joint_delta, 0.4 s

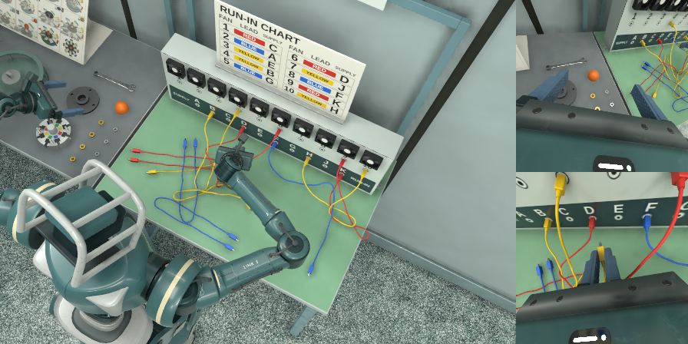R joints 85 42 -90 110 -134 64 64, 563 -112 102, 68 18 -71, 25 -97 0, 11. L joints 79 111 -74 120 -60 39 -28, 415 413 211, 75 -39 -53, -46 -89 0, 110. Torso joints 356. Base. Camera -130 -476 1593, 39 16 -90, 47 -88 4

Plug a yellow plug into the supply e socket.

R468421488351442526584489 L499501494501500495496500 T503 B500500500
